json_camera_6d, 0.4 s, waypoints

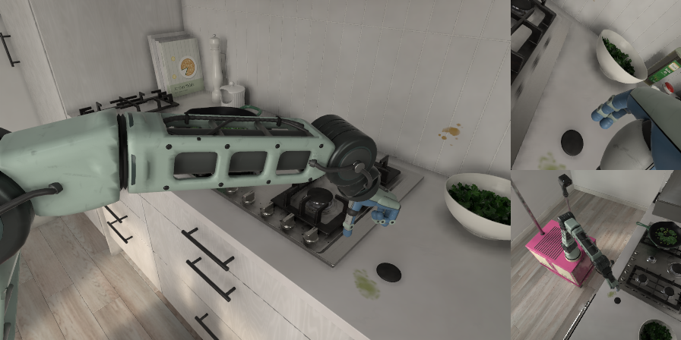R 206 102 597, 0 85 52, 90 -22 36, 68, tips 13 -1 104, 20 80 105, 5 80 105, -9 34 56, -18 33 51. Camera 540, 0 -85 -52
{"arm": {"position": [0.206, 0.102, 0.597], "rotation": [-0.426, -0.474, 0.771, 0.905, -0.220, 0.365], "gripper": 0.068, "thumb": [0.013, -0.001, 0.104], "index": [0.020, 0.080, 0.105], "middle": [0.005, 0.080, 0.105], "ring": [-0.009, 0.034, 0.056], "little": [-0.018, 0.033, 0.051]}}

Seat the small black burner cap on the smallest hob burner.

{"arm": {"position": [0.281, 0.173, 0.648], "rotation": [-0.426, -0.474, 0.771, 0.905, -0.222, 0.364], "gripper": 0.068, "thumb": [0.013, -0.001, 0.104], "index": [0.020, 0.080, 0.105], "middle": [0.005, 0.080, 0.105], "ring": [-0.009, 0.034, 0.056], "little": [-0.018, 0.033, 0.050]}}
